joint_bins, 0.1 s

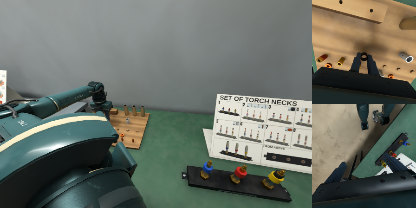R joints 114 48 -67 118 -53 115 -97, 300 -185 341, 0 0 -100, 0 100 0, 110. L joints 102 117 -104 89 -95 86 14, 183 672 54, 0 0 -100, 67 -75 0, 20. Torso joints 378. Base. Head 50 32. Camera 87 69 488, 55 65 -53, 77 -64 0

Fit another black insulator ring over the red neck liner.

128 128 128 128 128 128 128 255 127 128 131 128 128 131 128 22 128 128 128 128 128 128
